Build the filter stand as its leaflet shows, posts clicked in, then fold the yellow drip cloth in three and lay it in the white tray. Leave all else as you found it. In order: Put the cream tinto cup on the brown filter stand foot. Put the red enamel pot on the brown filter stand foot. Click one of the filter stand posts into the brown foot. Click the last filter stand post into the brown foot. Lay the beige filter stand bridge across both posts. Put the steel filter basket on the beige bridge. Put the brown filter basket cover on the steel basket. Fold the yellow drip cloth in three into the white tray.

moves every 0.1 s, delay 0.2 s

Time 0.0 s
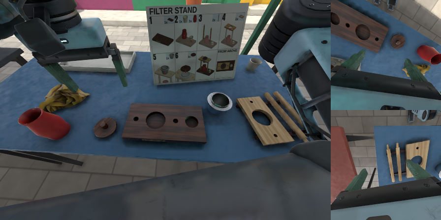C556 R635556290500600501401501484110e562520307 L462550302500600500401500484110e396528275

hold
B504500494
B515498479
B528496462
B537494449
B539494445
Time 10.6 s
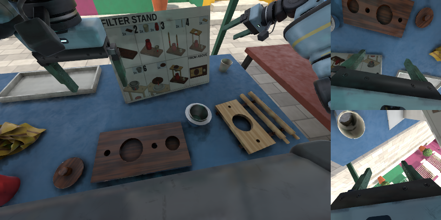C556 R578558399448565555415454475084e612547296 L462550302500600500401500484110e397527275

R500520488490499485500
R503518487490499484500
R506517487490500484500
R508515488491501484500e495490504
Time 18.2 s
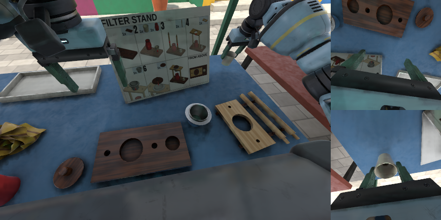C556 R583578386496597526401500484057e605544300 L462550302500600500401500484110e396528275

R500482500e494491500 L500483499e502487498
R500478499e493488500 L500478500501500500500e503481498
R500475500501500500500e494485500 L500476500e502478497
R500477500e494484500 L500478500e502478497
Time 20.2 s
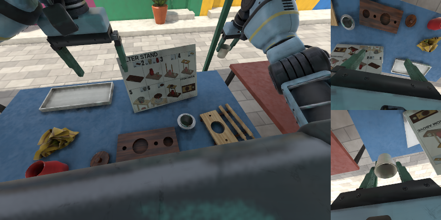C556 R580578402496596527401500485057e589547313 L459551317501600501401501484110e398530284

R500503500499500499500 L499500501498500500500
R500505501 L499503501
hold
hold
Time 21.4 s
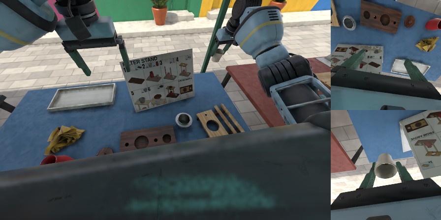C556 R574584401494596526403500475057e589556315 L458556324501600500401500484110e398533287

R470500457499484500500e516520488
R469499457500484500500e521509488
R469498456499483500500e524498489
R469498456499483501500e523491491
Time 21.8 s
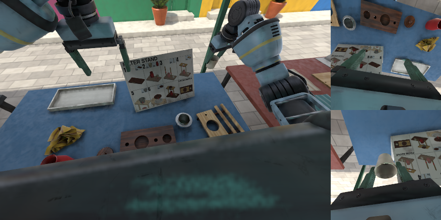C556 R562584384489596524411501455057e596567309 L458556324501600500401500484110e398533287

R468499456499484501500e519491493
R468499456499483501500e514490495
R469501456499483500500e508495497
R469502457499483500500e501502498
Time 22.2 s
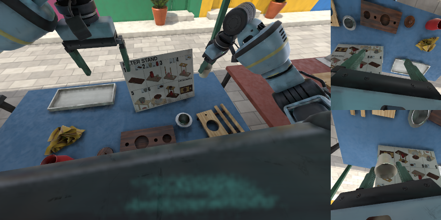C556 R548584365483596521424501435057e606565305 L458556324501600500401500484110e398533288

R469509457499483501500e497509499
R470514458500483501500
R472521460499483500500
R473523463500483500500
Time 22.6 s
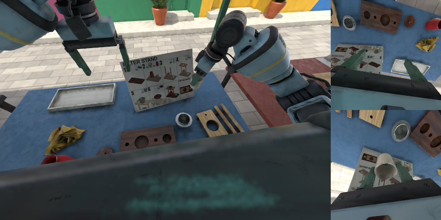C556 R535585347479596515443501418057e607566304 L458556324501600500401500484110e398533288

R475529464500483500500
R477532466500484500500
R478534468500484501500
R479536470500484501500
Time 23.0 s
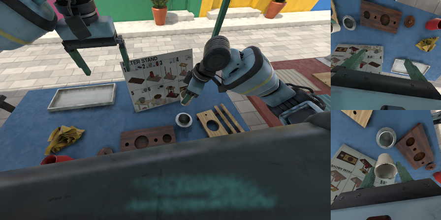C556 R523596330476597509466501406057e604573303 L458556324501600500401500484110e398533287

R479537470500485500500
R479536470500485500500
R479535470500485500500
R481534472500486500500
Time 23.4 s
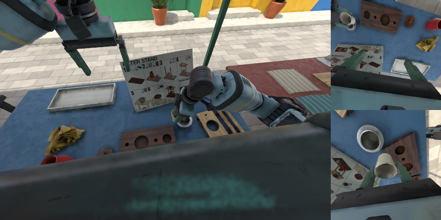C556 R513613316474597503489501401057e600582300 L458556324500600500401500484110e398533287

R484530476500488500500
R488521483500491500500
R493512490500495501500
R497505496500498501500
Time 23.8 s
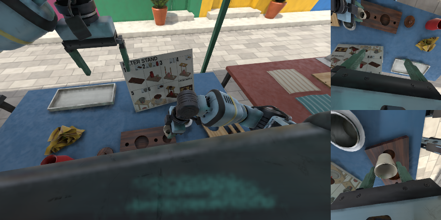C556 R505628304474597498511501401057e594590298 L458556324500600500401500484110e398533287

hold
R500500499
hold
hold
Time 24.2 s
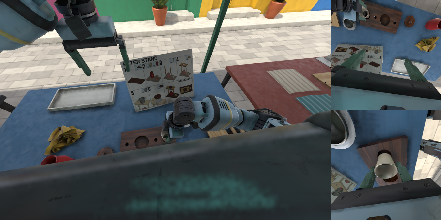C556 R503631301474596497516501401057e593592297 L458556324500600500401500484110e398533287

hold
hold
R500506501499500499500
R500512502498500498500
R500514502
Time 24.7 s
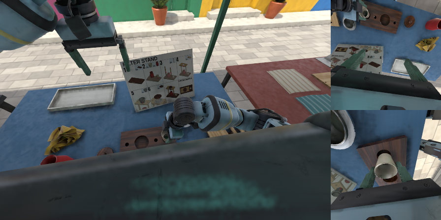C556 R503631301474596496516501401057e593592297 L458556324501600500401500484110e398533287

R500512501
R500511500
R500510500
R500506500
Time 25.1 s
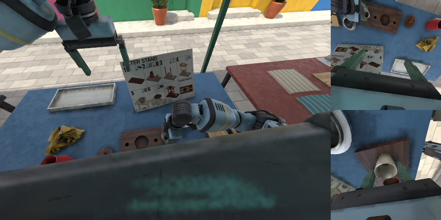C556 R503637302475597495516499401057e593594296 L458556324501600500401500484110e398533287

hold
hold
R500500500500500500518 L497502498500495500478e496496497
R500498500 L494504496500490500500e490490492
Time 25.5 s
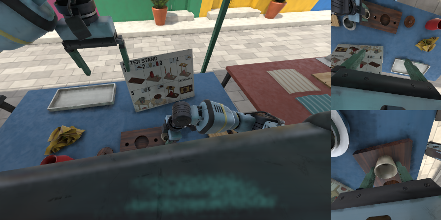C556 R503639302475597495516499401057e593595295 L458556324500600500401500484110e398533287

R500490500 L492506494501486501500e486485489
R501480500 L491507493501483501500e485483487
R506470501 L490508493500482500500e485482485
R511463503 L489506493501481500500e486482484
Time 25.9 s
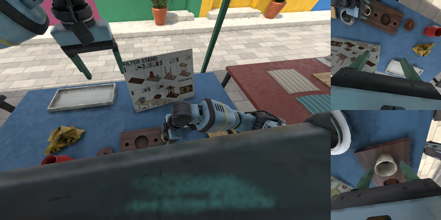C556 R503636301475597495516499401075e593594295 L456558322499600501405499468088e394529284

R522468504 L489508492501481501500e487491487
R532476505 L490509492500482501500e489498491
R537486506 L490508492500482501500
R535495506 L490507492501481501500
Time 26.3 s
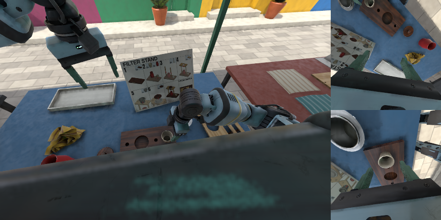C556 R510622303475597495515499401075e597588298 L451562319498600501418499442088e388523278

R527500505 L490506492501481501500
R518501503 L489507493500482501500
R509500502 L489508493500482501500
L489509493501482501500
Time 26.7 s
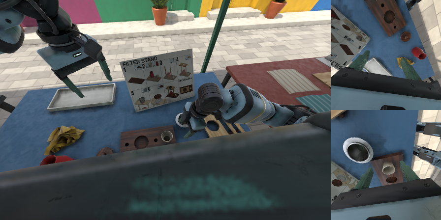C556 R524620305475597495515499401075e611582293 L446564315496600501438499421088e384523275

L489508492501481501500
L490507492501481500500
L490507493501482501500
L489508492500482501500
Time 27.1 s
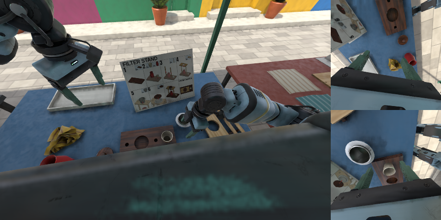C556 R525619305475597495515499401075e613581292 L442568312495600501463499407088e380525271

L489508492500481501500
L490508492500482501500e492500490
L490508492500482501500
L490507492500482501500
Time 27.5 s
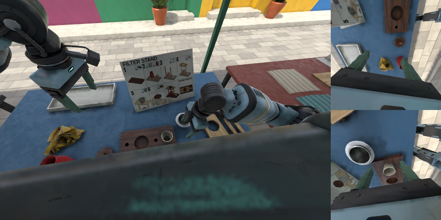C556 R525620305475597495515499401075e613581292 L437572309493600500491499400088e376526267

L490508492500481501500
R500500500 L490508492500481501500
L489508492500482500500
L489508492500482500500
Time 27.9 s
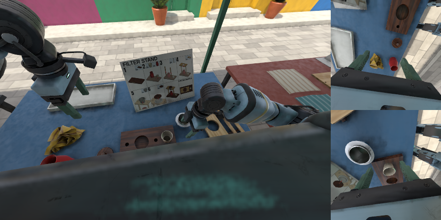C556 R525620306475597495515498401075e613581292 L432575305492600498519500402088e373527263

L490508492499482501500
L490508492499482501500
L490507492499481501500
L490507492499481501500e494501490
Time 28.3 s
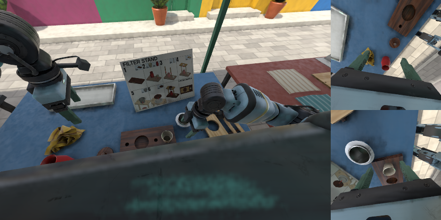C556 R525620305475597495515499401075e613581292 L428579302492600495546499411088e370529259

L490508492499482500500e494501489
L490508492499482500500
L490508491499481501500
L491507492499481501500
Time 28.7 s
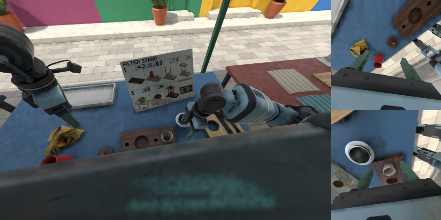C556 R525620305475597495515499401075e613581292 L423582298493599492569499428088e367530255

L491507492499482500500
L490508492499482500500
L490508492499482501500
L490508492499482501500
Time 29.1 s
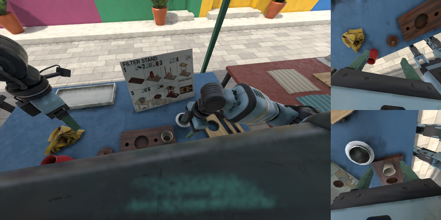C556 R525620305475597495515499401075e613581292 L419585295495599488587498450088e364533249

L491508492499482500500
L491508492498481500500
L490507492498481501500
L490507492499482501500
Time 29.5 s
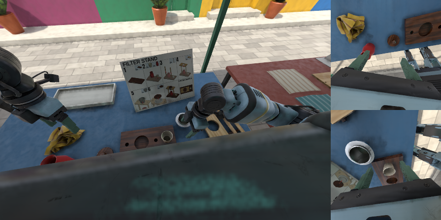C556 R525620305475597495515499401075e613581292 L414589291498599486597498476088e362535244

L490508492499482500500e496501485
L491508492499481500500
L491507493499481500500
L491508493499482500500
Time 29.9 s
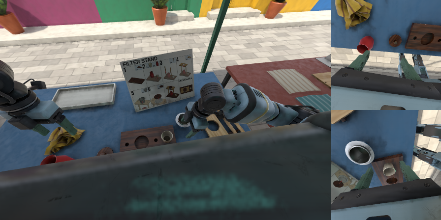C556 R525620305475597495515499401075e613581292 L410592288502599483600499505088e360537238

L491508493499482500500
L491508492499482499500
L491508492500482499500
L491507493500481499500
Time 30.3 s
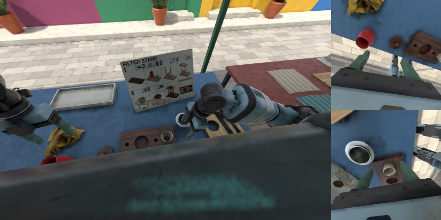C556 R525620305475597495515499401075e613581292 L406596284507598483594499533088e358539231

L491507493499481499500
L491508493499482499500
L491508493499482499500
L490508493499482499500
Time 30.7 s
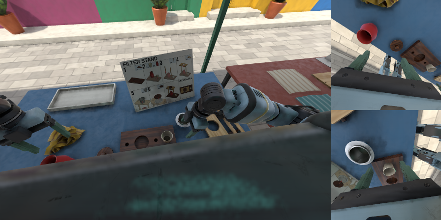C556 R525620305475597495515499401075e613581292 L402599281513598485581498558088e357541222

L490508493499481499500
L491507493500481499500
L491507494500482499500
L491508493499482499500
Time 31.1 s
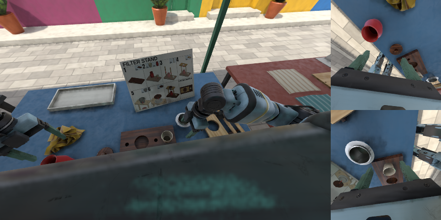C556 R525620305475597495515499401075e613581292 L398603278518598488561498579088e357542214

L491508493499482499500
L491507494499483499500
L494504496500489499500
hold
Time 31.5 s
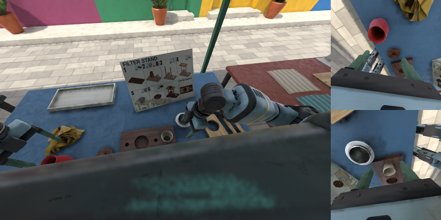C556 R525620305475597495515499401075e613581292 L394606275522597493540498592088e357543206

hold
hold
hold
L496503498499492500500
L492507495499484499500
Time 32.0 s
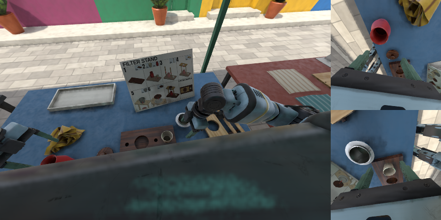C556 R525620305475597495515499401075e613581292 L393607274523597495531498595088e358544203

L490508493499482499500
L490508493499482499500
L491508494499482499500
L491507494500483499500
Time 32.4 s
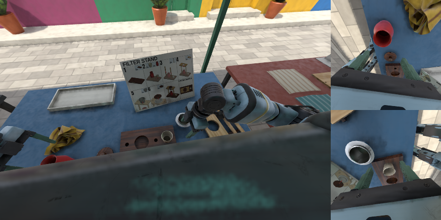C556 R525620305475597495515499401075e613581292 L390608273524597497516499599088e359544199

L493505495500487499500e503504487
L496503497500492500500
L498502499500496500500
hold
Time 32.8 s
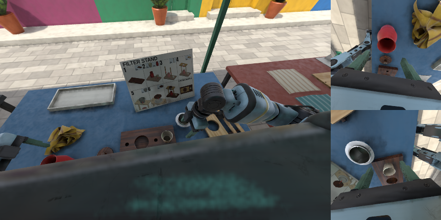C556 R525620306475597495515498401075e613581292 L386612270526597503488500599088e360545193

hold
L500499500500500500500
hold
hold
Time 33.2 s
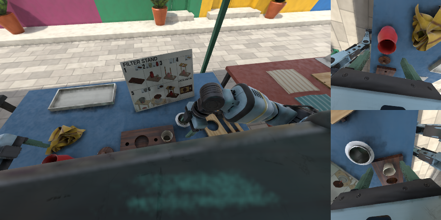C556 R525621306475597495515498401075e613581292 L385613270526597504485500599088e360545192

hold
L499509501
L499519501
L500524500
L500523499
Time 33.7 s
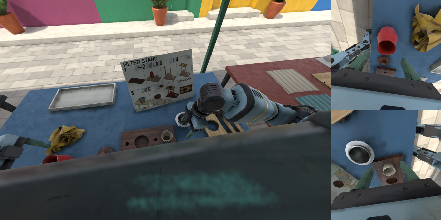C556 R525621306475597495515499401075e613581292 L385616270526597504485500599088e360545193

L500521500
L499516500500499501500
L499509500
L500503500500500500500
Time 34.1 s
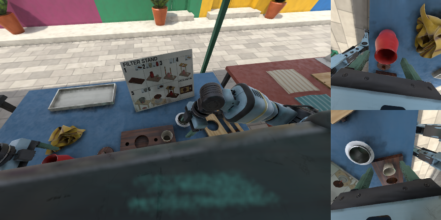C556 R525621306475597495515499401075e613581292 L385625270526597504485500599088e359545196

hold
L500500500500500500460
L500500500500500500460
L500500500500500500460
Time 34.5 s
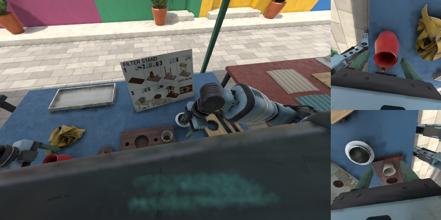C556 R525621306475597495515499401075e613581292 L385627270525597504484500599088e359545197

L500500500500500500471
hold
hold
hold
